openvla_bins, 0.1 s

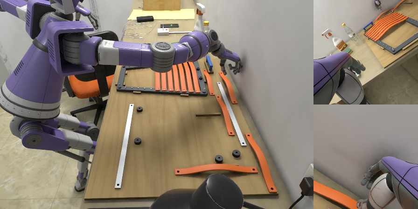R 362 -162 1191, 16 78 60, 99 -14 -9, 32, tips 15 24 124, 24 70 125, 6 70 125, -10 40 66. L -418 -457 1432, 3 79 61, -100 3 2, 96, tips 15 12 123, 21 -106 124, 4 -106 125, -13 -107 122. Base. Camera 1479, -3 -79 -61

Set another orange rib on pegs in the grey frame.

128 132 131 128 128 128 84 128 128 128 128 128 128 128 128 128 128 128 128 128 128 128 128 128 128 255 128 128 128 128 128 128 128 128 128 128 128 128 128 128 128
